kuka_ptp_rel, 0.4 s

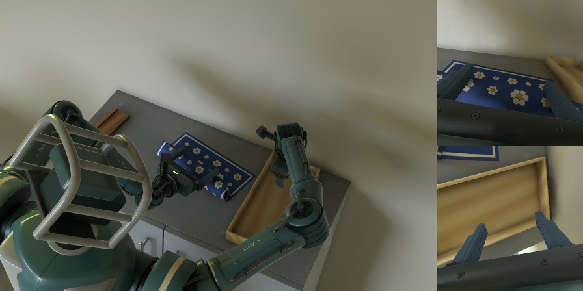R joints 113 38 -120 76 102 -64 -56, 618 -271 113, 32 1 -95, 95 -1 32, 76. L joints 93 9 -127 100 -4 -75 -55, 575 -26 57, 96 -22 -15, -22 -97 -1, 110. Torso joints 287. Base. Camera -602 -533 1483, 64 25 -73, 43 -90 7

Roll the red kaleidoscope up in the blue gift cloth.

R: PTP_REL {A1 -0.02, A2 -0.02, A3 0.01, A4 -0.05, A5 0.02, A6 0.00, A7 -0.03}
L: PTP_REL {A1 -0.18, A2 -0.20, A3 0.08, A4 -1.14, A5 0.00, A6 0.88, A7 -0.02}
